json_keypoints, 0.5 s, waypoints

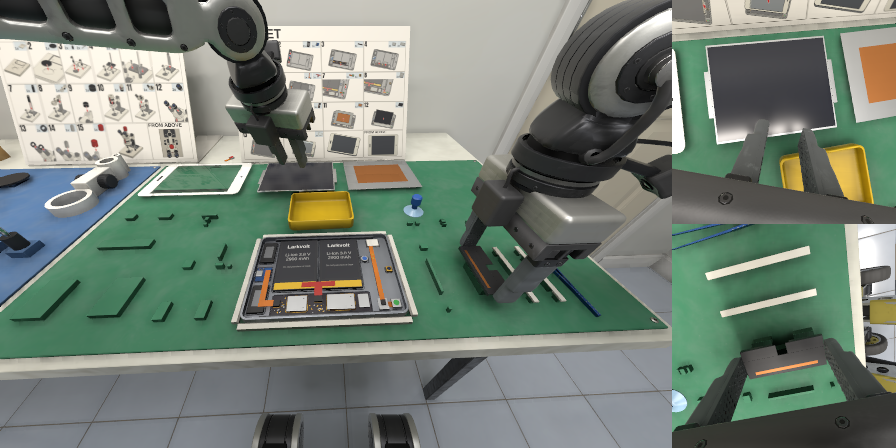R 304 -191 35, 0 -1 -100, -100 -4 0, 76. L 514 81 78, 41 -12 -91, -29 -96 -1, 30. Base. Head 0 41. Camera 124 0 260, 75 0 -66, 0 -100 0
{"right": {"points": [303.9, -190.5, 154.7, 352.3, -189.5, 35.0, 256.6, -193.4, 34.5]}, "left": {"points": [464.9, 95.6, 187.0, 506.3, 57.3, 78.2, 521.1, 105.1, 78.4]}, "base": [0.0, 0.0, 0.000], "head": [0.000, 0.722]}

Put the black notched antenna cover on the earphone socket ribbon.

{"right": {"points": [314.5, -96.8, 157.7, 362.0, -95.8, 37.9, 268.0, -99.7, 37.6]}, "left": {"points": [464.8, 95.8, 187.0, 506.2, 57.4, 78.1, 520.9, 105.2, 78.4]}, "base": [0.1, 0.0, 0.000]}
